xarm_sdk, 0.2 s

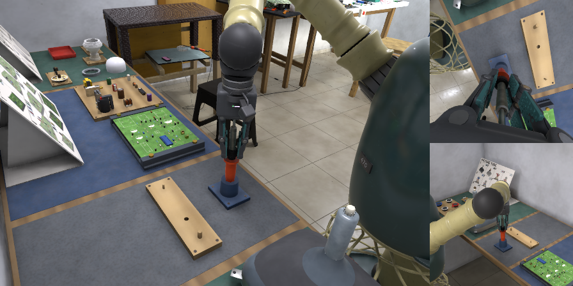R 534 6 152, 0 0 -100, 100 -9 0, 24. Camera 613 614 567, -5 -83 -55, -100 4 4
arm.set_servo_cartesian([534.0, 5.9, 152.4, 179.9, 0.0, 84.8])
arm.set_gripper_position(182)

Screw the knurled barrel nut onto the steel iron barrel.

arm.set_servo_cartesian([533.5, 6.0, 151.3, 179.9, 0.0, 57.3])
arm.set_gripper_position(7)
